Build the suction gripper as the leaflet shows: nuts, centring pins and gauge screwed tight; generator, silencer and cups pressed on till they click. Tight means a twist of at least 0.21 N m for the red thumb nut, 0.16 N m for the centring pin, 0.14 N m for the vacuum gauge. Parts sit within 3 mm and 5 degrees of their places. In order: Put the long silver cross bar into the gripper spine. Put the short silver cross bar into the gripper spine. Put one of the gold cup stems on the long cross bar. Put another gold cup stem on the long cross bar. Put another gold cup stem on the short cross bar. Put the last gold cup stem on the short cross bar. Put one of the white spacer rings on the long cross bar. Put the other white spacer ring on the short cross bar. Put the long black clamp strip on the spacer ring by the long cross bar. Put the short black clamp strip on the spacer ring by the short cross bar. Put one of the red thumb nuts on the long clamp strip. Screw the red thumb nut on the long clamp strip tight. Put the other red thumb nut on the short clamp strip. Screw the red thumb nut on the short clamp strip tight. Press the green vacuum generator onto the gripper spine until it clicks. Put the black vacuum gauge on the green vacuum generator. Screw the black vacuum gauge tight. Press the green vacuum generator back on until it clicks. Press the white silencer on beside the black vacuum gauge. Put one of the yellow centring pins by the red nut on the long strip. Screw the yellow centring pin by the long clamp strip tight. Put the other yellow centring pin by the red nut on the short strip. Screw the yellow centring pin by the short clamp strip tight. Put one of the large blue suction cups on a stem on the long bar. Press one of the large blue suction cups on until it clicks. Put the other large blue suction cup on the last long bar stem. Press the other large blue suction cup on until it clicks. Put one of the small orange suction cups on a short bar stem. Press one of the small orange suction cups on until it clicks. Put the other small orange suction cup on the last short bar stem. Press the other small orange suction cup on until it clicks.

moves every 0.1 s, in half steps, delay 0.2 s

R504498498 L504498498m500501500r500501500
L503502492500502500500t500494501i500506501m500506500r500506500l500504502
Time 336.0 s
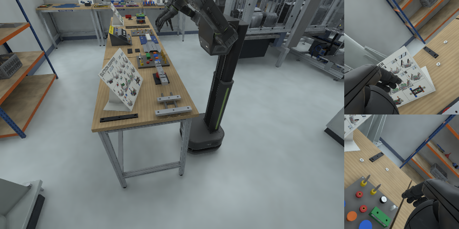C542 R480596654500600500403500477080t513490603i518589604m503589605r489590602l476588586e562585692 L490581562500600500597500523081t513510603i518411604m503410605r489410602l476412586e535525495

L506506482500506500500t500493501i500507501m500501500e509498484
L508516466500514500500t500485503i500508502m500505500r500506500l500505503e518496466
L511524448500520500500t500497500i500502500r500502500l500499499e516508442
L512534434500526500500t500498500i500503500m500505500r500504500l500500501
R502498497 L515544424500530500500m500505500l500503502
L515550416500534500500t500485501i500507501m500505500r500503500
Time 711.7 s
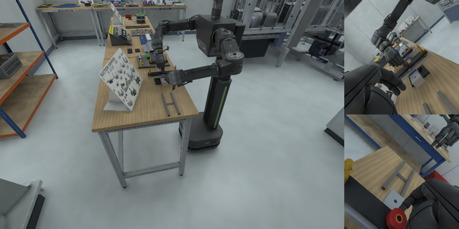C542 R485645536502600499523498403018t514518604i512561605m505537558r492534553l482534548e486593632 L503630461492594533522534409052t513493605i520429606m506428605r491466555l482467550e579585442

Rt484503500i514497500
Rt482508500i517492500
Rt488509500i511491500
Rt497510499i503491499
Rt506511499i496489498
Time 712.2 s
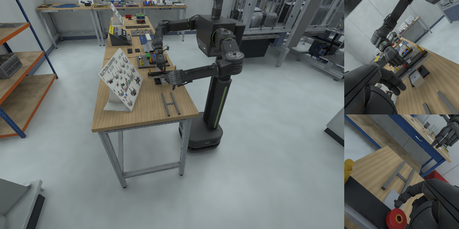C542 R485645536502600499523498403016t497519604i528560605m505537558r492534553l482534548e486593632 L503630461493594533522534409052t513493605i520429606m506428605r491466555l482467550e579585442

Rt509511499i493489497
Rt509506500i494493498
Rt509505500
Rt510504500i494494498
Rt511505499i493494498
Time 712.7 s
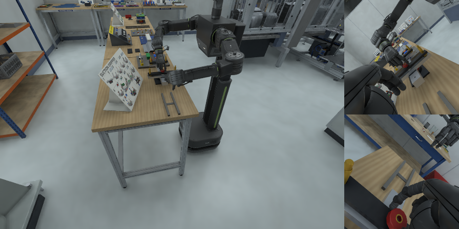C542 R485645536502600499523498403006t498527604i527553605m505537558r492534553l482534548e486593632 L503630461493594533522534409052t513493605i520429606m506428605r491466555l482467550e579585442

Rt512505498i492494497
Rt512506498i491494498
Rt512507497i492492497
Rt511509498i493491498
hold
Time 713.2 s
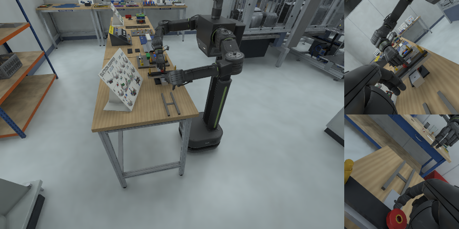C542 R485645536502600499523498403014t506521604i518558605m505537558r492534553l482534548e486593632 L503630461493594533522534409052t513493605i520429606m506428605r491466555l482467550e579585442

Rt504498500i497502500
Rt502495500i499505500
Rt501495500
Rt495497500i505503500
Rt487501500i512499500
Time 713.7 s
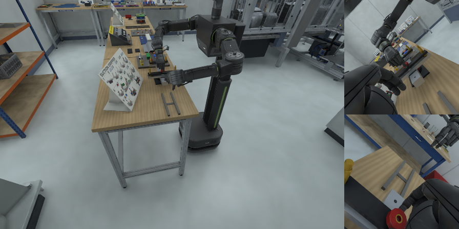C542 R485645536502600499523498403019t514518604i512562605m505537558r492534553l482534548e486593632 L503630461493594533522534409052t513493605i520429606m506428605r491466555l482467550e579585442

Rt482506500i517494500
Rt484508500i514492500
Rt493510499i506491499
Rt503511499i498490498
Rt509512499i494489497
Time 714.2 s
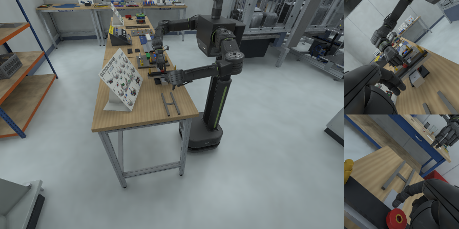C542 R485645536502600499523498403014t495521604i529558605m505537558r492534553l482534548e486593632 L503630461493594533522534409052t513493605i520429606m506428605r491466555l482467550e579585442

Rt509506500i494492498
Rt509505500
Rt510504500i494494498
Rt510504499i493494498
Rt512504499i492494498
